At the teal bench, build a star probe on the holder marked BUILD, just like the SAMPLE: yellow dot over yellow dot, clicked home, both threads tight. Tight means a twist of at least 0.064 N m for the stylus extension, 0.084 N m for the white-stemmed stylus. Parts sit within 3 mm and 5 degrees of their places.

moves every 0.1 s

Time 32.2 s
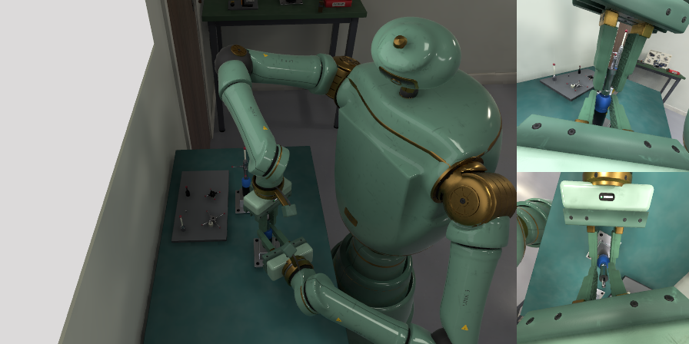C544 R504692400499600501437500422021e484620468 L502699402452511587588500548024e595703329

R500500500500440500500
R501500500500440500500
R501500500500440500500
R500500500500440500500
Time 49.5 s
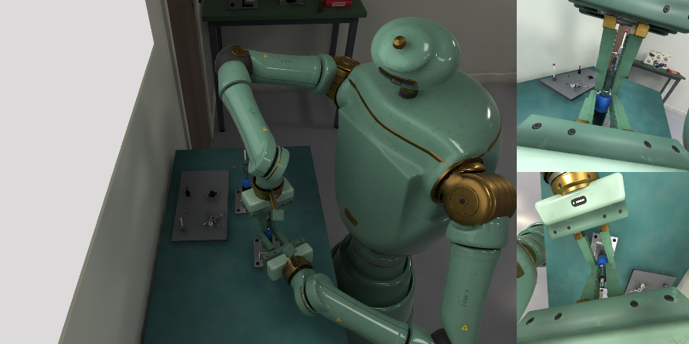C544 R504693400499600501410500456012e484620467 L502699402452510587588500548024e595703329

hold
hold
R500500500500500500500
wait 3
R500500500500500500508
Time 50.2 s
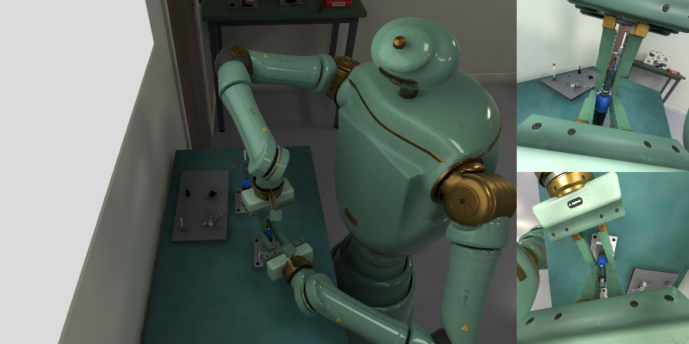C544 R504693400499600501408500460012e484620467 L502699402452510587588500548024e595703329

hold
hold
hold
R501499500500498500500
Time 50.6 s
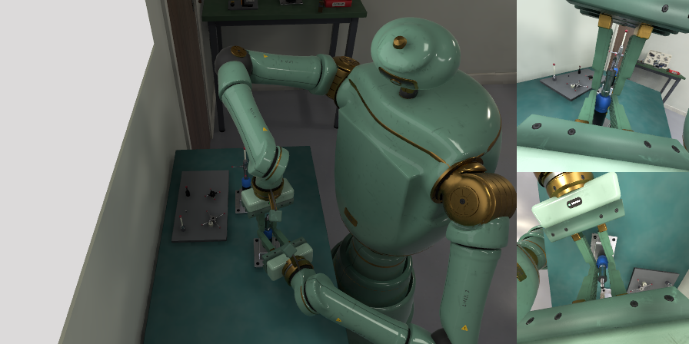C544 R504693400499600501408500460020e483620467 L502699402452510587588500548024e595703329

R501500500500479500500
R500500500500455500500
R500500500500443500500
R500500499500441500500
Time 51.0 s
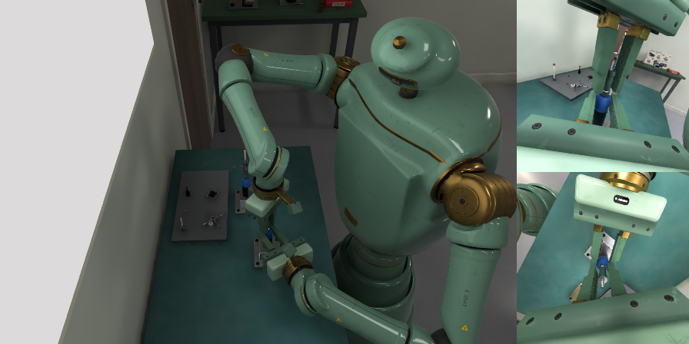C544 R504693400499600501452500412020e484619467 L502699402452510587588500548024e595703329

R500500500500440500500
R500500501500440500500
R500499501500440500500
R500499500500440500500
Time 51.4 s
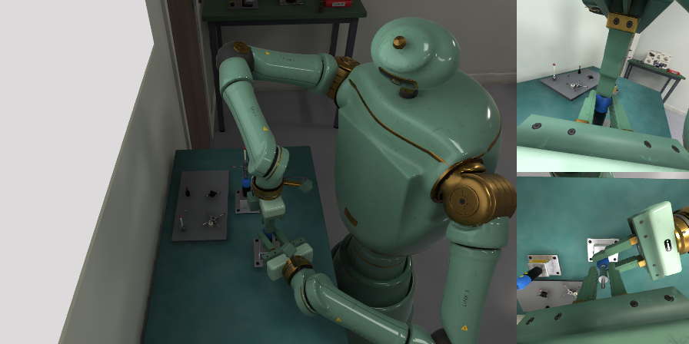C544 R504693401499600500538500408020e485617467 L502699402452511587588500548024e595703329

R500500500500440500500
R500500500500440500500
R500499500500440500500
R500499500500440500500
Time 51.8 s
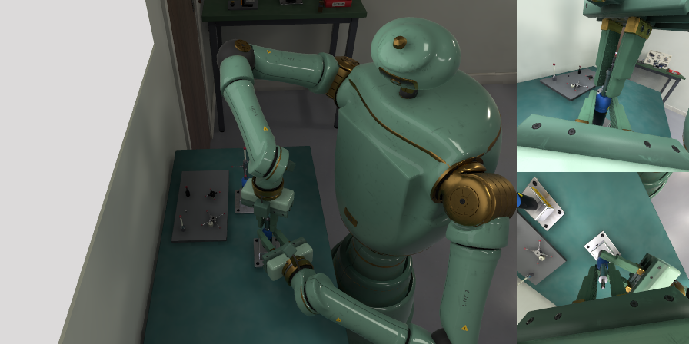C544 R503693400500600499596500473020e485616467 L502699402452511587588500548024e595703329

R500500500500440500500
R501500500500440500500
R501499500500441500500
R500499500500441500500
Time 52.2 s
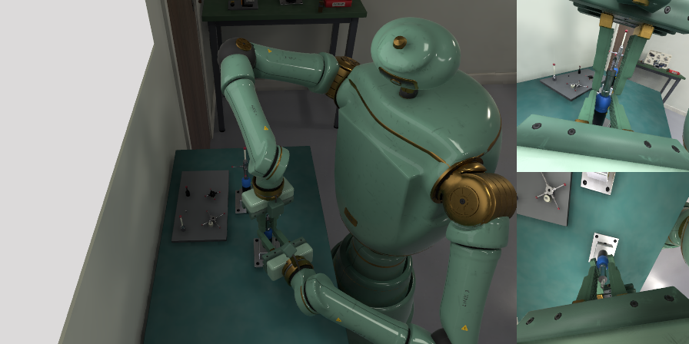C544 R503693400500600499582500558020e486615467 L502699402452511587588500548024e595703329

R500500500500440500500
R501500500500440500500
R501500500500440500500
R500499500500440500500
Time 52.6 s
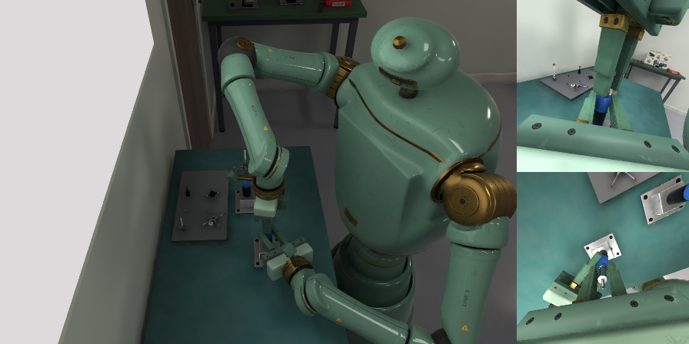C544 R503693400501600500505500600020e486614467 L502699402452511587588500548024e595703329

R499499500500440500500
R500499500500440500500
R500500500500443500500
R500500501501447500480
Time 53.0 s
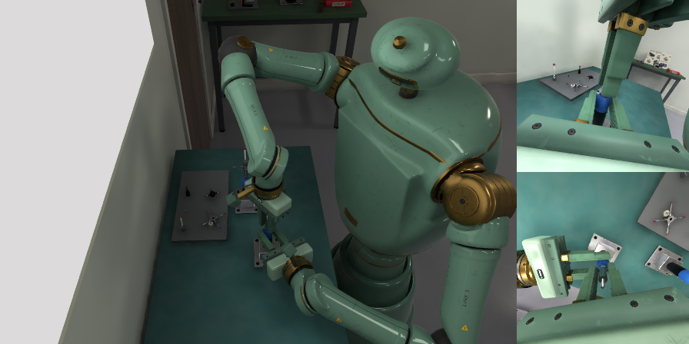C544 R503693400501600500434501575020e486614467 L502699402452511587588500548024e595703329

R500500501501464500500
hold
hold
R500500500500500500500
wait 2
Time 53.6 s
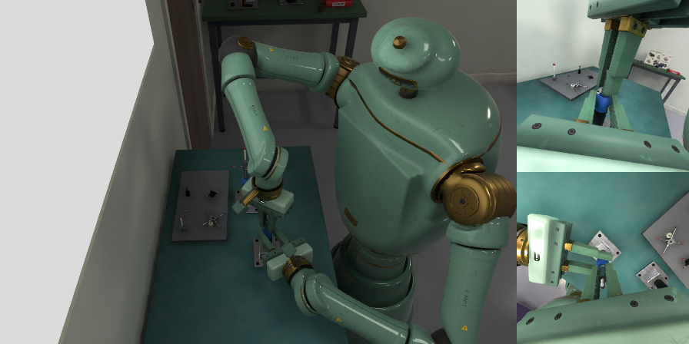C544 R504693400501600501414500551012e487613466 L502699402452510587588500548024e595703329

hold
R500500500500525500500
R500500499500550500500
R500500499500559500500e500499501
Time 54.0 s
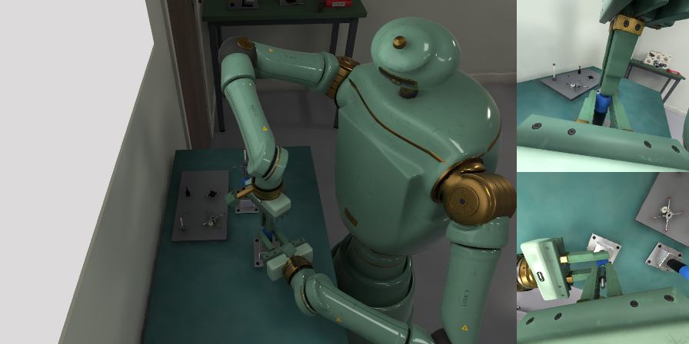C544 R503693400501600501438500578012e486614466 L502699402452510587588500548024e595703329

R500500499499559501500
R500501500499560501500
R500501500500560500500
R500501500500560500500
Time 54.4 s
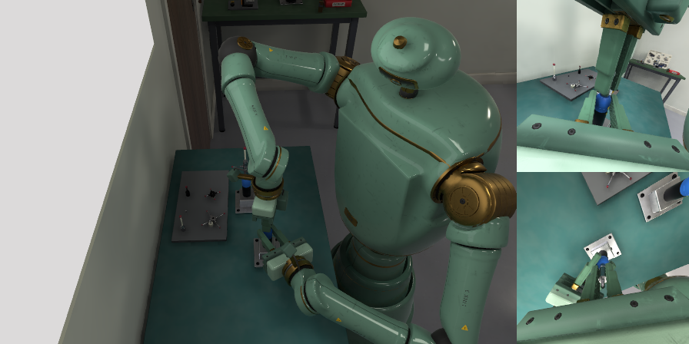C544 R503693400501600500533500594012e486614466 L502699402452510587588500548024e595703329

R500501500500560500500
R500501500499560500500
R500501500499560500500
R500501500500560500500
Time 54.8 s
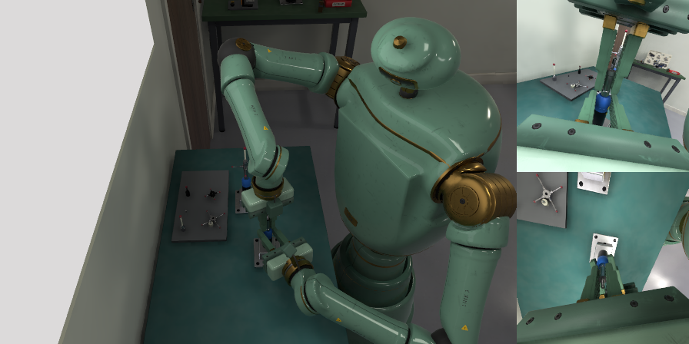C544 R503693400500600499594500533012e486615467 L502699402452510587588500548024e595703329

R500501500500560500500
R500501500500560500500e500500500
R499501500500560500500
R500501500500560500500
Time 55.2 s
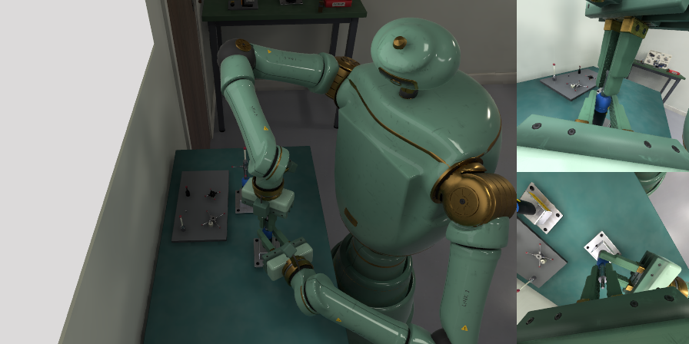C544 R503693401499600499585500447012e485615467 L502699402452510587588500548024e595703329

R500501500500557500500
R500501500500545500500
R500501500500532500500
R500501500500526500500
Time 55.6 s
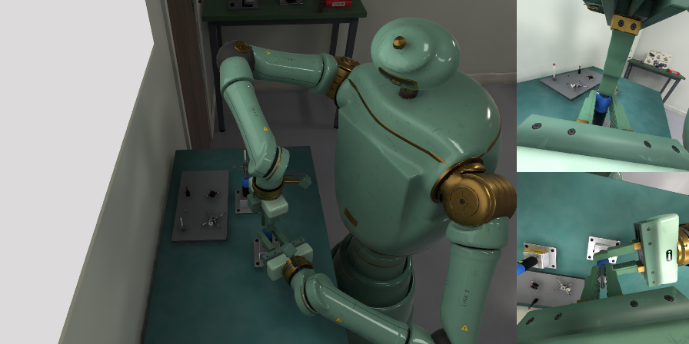C544 R504693400499600500538501408012e485617467 L502699402452510587588500548024e595703329

R500501500500525500500
R501501500500525500500
R501501500500525500500
R501501500499524500500
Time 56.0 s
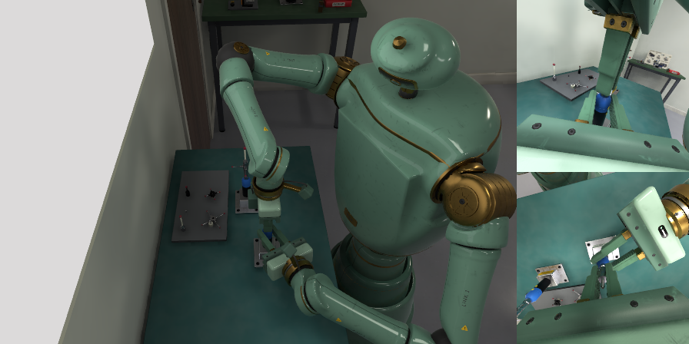C544 R504693400498600501506501400012e485617467 L502699402452510587588500548024e595703329

R500501500499524500500
R500501500500525499500
R500500500500525499500
R500500500500525500500
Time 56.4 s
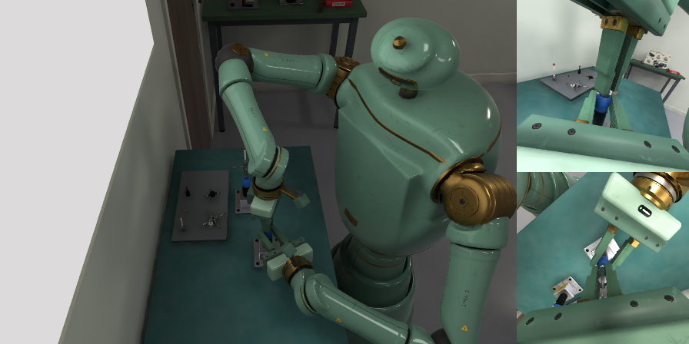C544 R504693400499600500466500406012e484619467 L502699402452510587588500548024e595703329

R500500500500524500500
R500500500500518500500
R500500500500498500500
hold
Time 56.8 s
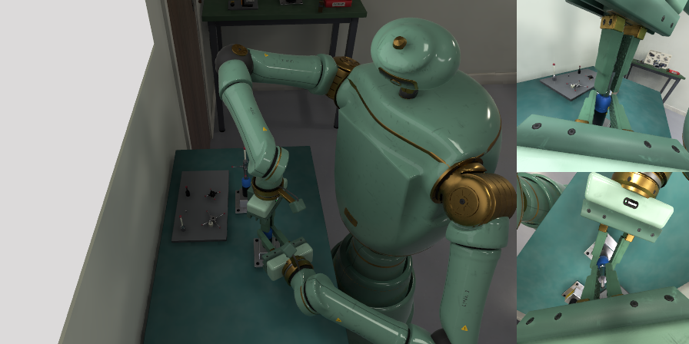C544 R504693400499600501454500411012e484619467 L502699402452511587588500548024e595703329

hold
hold
hold
R500500500500500500518
hold
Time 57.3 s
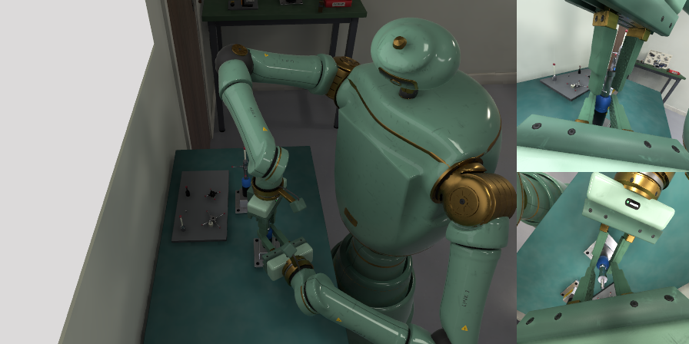C544 R504693400499600501454500411030e484619467 L502699402452511587588500548024e595703329

R500499500
R500488500
R499474501500499500500
R492463503500492500500
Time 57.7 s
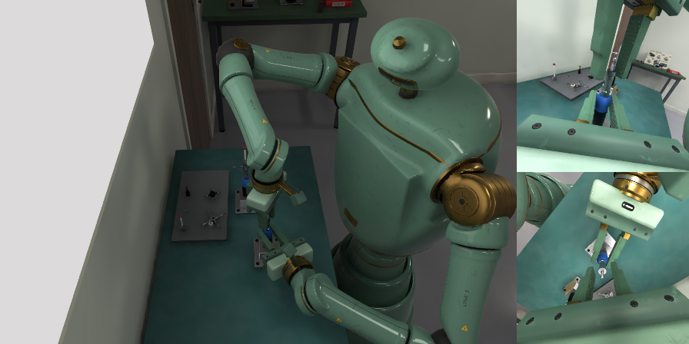C544 R503686400499600501456500410030e485616468 L502699402452511587588500548024e595703329

R482459505500483500500
R470474510500469500500
R462496515500457500516
R459513520500451500500
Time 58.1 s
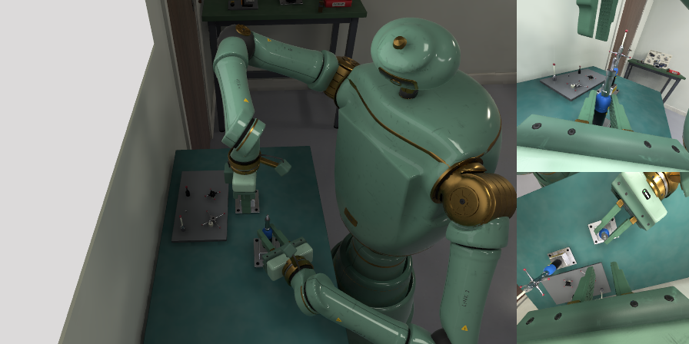C544 R489678405499600500506500400044e485611476 L502699402452510587588500548024e595703329

R463519524500449500500
R468523526500448501500
R472526526500448501500
R473529526500449500500
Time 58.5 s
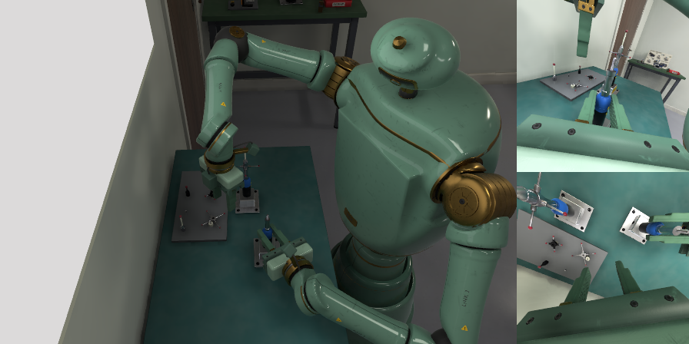C544 R475689417500600499574500433046e482616486 L502699402452511587588500548024e595703329

R473531525500451500500
R477533522500460501500
R482534518500471501500
R489529512500483500500
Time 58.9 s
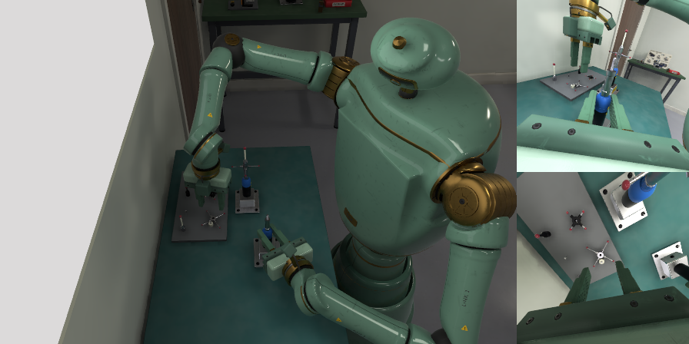C544 R466703426500600499598499480046e480624492 L502699402452511587588500548024e595703329

R495522507500493500500
R499513503
R501507500
R501503500
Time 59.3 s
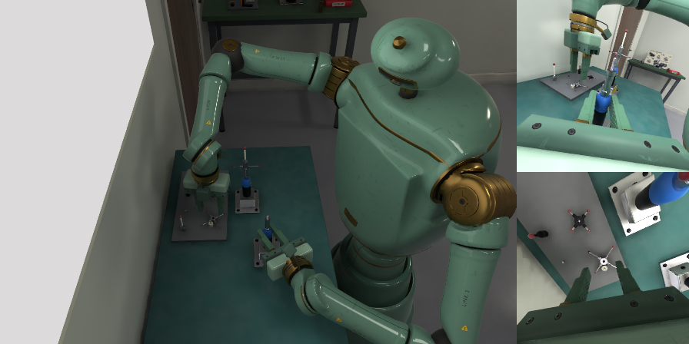C544 R465708426500600499599500483046e479628493 L502699402452511587588500548024e595703329

hold
hold
R501500500
hold
R500500500
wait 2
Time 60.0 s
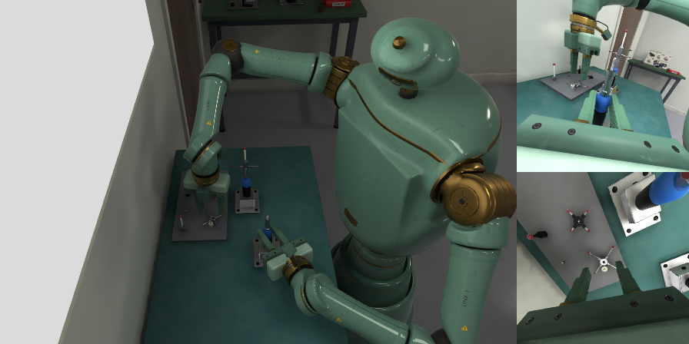C544 R465709427500600499598500483046e479628493 L502699402452511587588500548024e595703329

R502508500
R502516499
R501518499
R499515500
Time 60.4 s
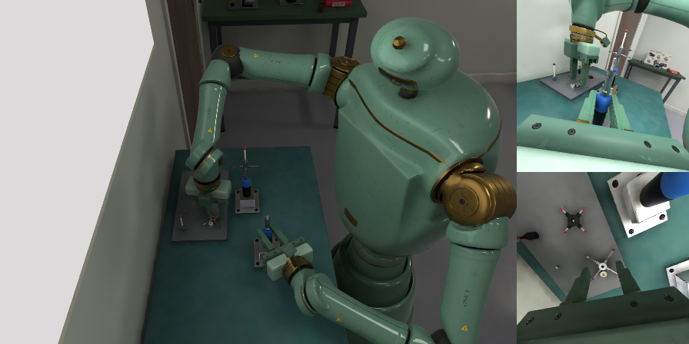C544 R466715426500600499598499483046e478631492 L502699402452511587588500548024e595703329

R499512501
R500509500
R501505500
hold
